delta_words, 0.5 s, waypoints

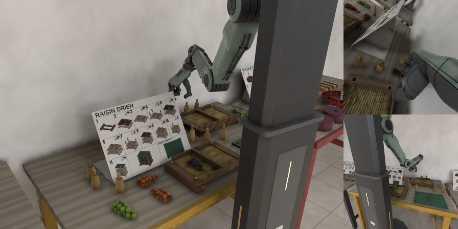R 52 622 1579, 10 100 2, -90 10 -42, 27, tips 22 24 128, 22 88 130, 8 52 89, -13 48 79. Base. Camera 782, 0 41 91, 100 -1 0

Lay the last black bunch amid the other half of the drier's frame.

R left 5 down 58 near 1 cw 1 open 1i500500500m500500500r500500500 B500500500
